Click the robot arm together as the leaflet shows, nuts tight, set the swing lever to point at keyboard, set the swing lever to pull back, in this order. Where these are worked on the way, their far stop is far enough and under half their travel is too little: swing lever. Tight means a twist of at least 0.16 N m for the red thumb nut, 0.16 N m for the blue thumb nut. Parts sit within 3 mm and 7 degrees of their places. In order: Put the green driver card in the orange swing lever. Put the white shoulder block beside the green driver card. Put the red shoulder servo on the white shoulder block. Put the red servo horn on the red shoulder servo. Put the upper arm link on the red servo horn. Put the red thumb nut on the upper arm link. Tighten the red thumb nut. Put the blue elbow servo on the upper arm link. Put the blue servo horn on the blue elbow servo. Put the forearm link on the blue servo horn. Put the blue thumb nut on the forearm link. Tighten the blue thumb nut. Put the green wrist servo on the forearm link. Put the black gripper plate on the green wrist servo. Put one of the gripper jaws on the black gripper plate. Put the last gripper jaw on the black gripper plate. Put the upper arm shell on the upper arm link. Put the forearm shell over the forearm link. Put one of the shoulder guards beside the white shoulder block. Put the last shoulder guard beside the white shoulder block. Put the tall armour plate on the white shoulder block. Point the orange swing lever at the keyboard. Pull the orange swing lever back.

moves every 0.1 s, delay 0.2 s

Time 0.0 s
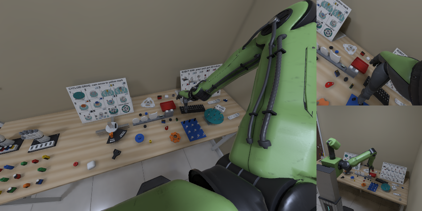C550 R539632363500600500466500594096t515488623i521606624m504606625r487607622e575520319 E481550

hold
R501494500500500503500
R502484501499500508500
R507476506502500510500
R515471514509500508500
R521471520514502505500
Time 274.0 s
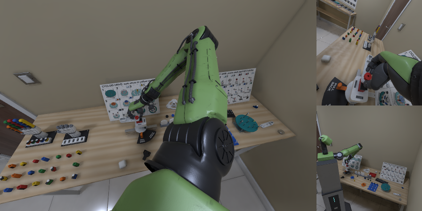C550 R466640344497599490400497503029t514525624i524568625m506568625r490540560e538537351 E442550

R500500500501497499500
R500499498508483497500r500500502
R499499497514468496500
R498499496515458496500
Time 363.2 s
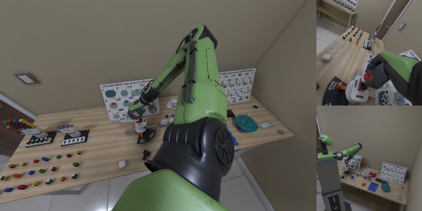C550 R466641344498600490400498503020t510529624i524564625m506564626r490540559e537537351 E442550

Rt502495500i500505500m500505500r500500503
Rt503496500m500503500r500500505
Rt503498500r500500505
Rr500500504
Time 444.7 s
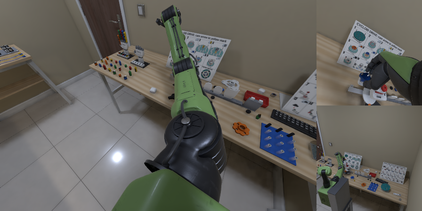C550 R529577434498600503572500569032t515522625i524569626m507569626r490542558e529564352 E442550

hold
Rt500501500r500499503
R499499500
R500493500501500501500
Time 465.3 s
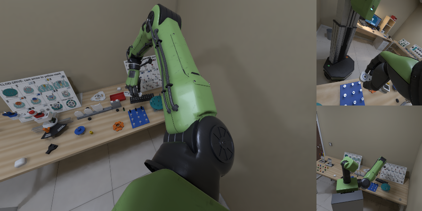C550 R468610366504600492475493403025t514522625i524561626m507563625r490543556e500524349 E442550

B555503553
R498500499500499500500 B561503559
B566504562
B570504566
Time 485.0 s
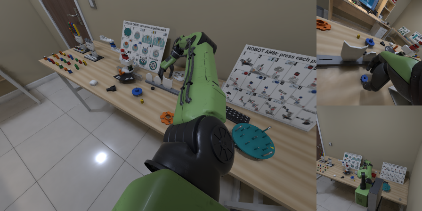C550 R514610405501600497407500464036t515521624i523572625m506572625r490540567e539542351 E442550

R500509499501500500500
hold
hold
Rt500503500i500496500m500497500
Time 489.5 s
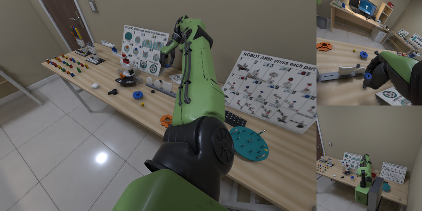C550 R515587405502600491407499463018t516529624i524560625m506562625r490543556e533537351 E442550

B500500512
B500500530
R498499500500500499500 B500500548
R496499500 B500500558
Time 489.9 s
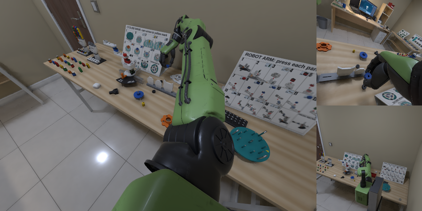C550 R514586405502600491407498463018t516529624i524561625m506562625r490543556e533537351 E442550

B500500557
B500500548
B500500531
R502500499t500511497i499493498 B502500514
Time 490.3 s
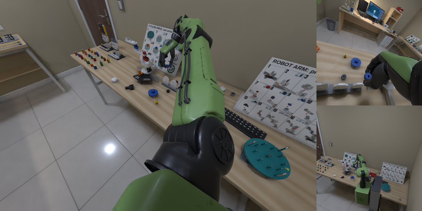C550 R514586405503600491407499463018t516529624i524561625m506562625r490543556e533537351 E442550

B511500513
R501500500 B525501526
R496500501500500500500 B540502544
B551502556
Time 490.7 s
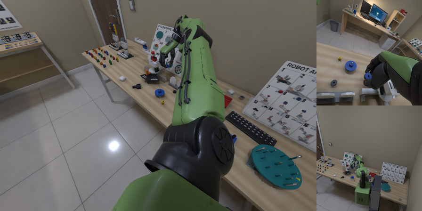C550 R514586405502600491407498463018t515529624i524560625m506562625r490543556e531537352 E442550

R495501501 B558503564
B562504570
B560504569
B555503561
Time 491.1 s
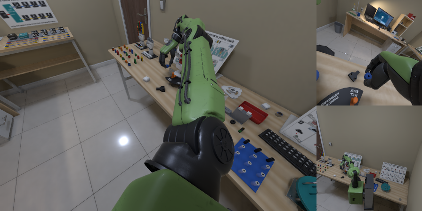C550 R514586405502600491407499463018t515529624i524560625m506562625r490543556e533537351 E442550

B546502550
R503498498 B534501537
B519501521
R504498498t502510498
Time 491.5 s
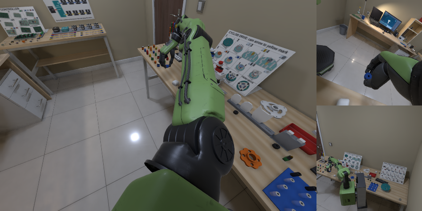C550 R514587405503600491407499463018t515529624i524560625m506562625r490543556e534537351 E442550

R505498498
R504499499
hold
hold
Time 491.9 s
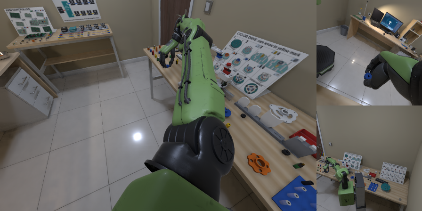C550 R514586405502600491407499463018t516528624i524560625m506562625r490543556e533537352 E442550

hold
hold
E499498
E497483
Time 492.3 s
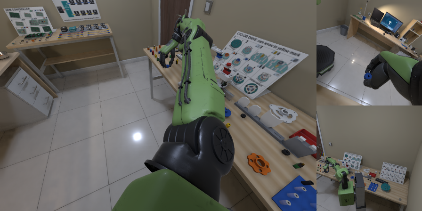C550 R515586405502600491407499463018t516528624i524560625m506562625r490543556e533537351 E442550

E494459
E492440
E492442
E495461
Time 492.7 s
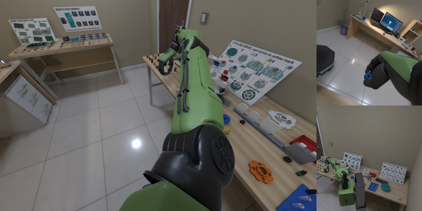C543 R511589404503600491408499462018t516528624i524560625m506562625r490543556e531540350 E441543

hold
hold
hold
hold
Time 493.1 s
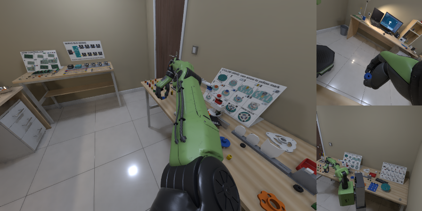C535 R508592403503600491408499460018t516528624i524560625m506562625r490543556e529543350 E440535

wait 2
R500501500
R500504500e500505500
R500508500e500508500
R500507500e500508500
hold
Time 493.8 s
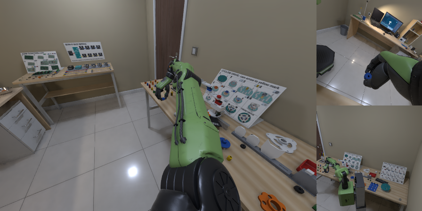C535 R508592403503600491408499460018t516528624i524560625m506562625r490543556e529543350 E440535

hold
Rt503511497
hold
hold
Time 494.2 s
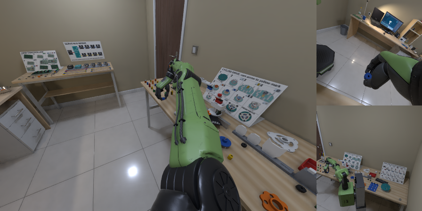C535 R508592403503600491408499460018t516528624i524560625m506562625r490543556e529543350 E440535

R497496511506503503500
R494491522512506507500
R494487527515508509500t500511497m499497499
R495485528516508509500
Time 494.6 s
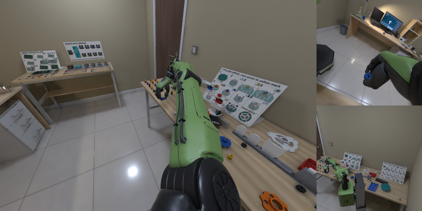C535 R507591406500600497407499462018t517529624i524561625m506562625r490543556e530542349 E440535

R496483530516509509500
R496482530516509509500
R498481529515509508500
R500479529515510508500
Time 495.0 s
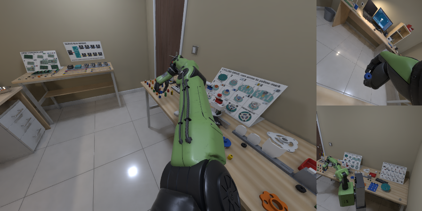C535 R505584419488597519404493473017t516529624i524561625m506562625r490543556e534539348 E440535

R502477529515511509500
R503476528515511509500
R505474527515511509500
R506473527514511509500
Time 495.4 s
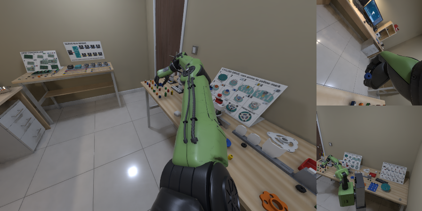C535 R504575431481589542402485485017t516529624i524561625m505562625r490543556e538538347 E440535

R509473526514512509500
R510472525513512509500
R513471524513513509500
R515470523513513509500
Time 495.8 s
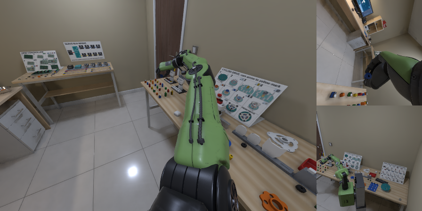C535 R507564443478576561403475498017t516529624i524561625m505562625r490543556e542537346 E440535

R517471522512513509500
R519471520512514509500
R521471519511514509500
R523471517511514509500
